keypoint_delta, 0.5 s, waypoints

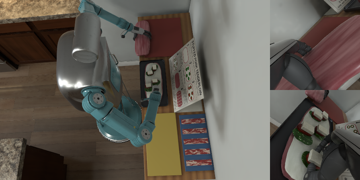R 4 1480 574, 0 100 0, 18 0 98, 17, tips 16 24 107, 17 67 109, 6 45 63. L -78 1502 1064, 24 97 -5, -97 24 7, 96, tips 17 21 118, 22 -111 121, 2 -106 122. Base. Camera 2367, -9 92 38, 100 9 0

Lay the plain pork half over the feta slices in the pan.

R500500500499500494501500506t499496500i499505500m500500501 L500498500500500500500501500t497495502i500503501m501512500 B500500500
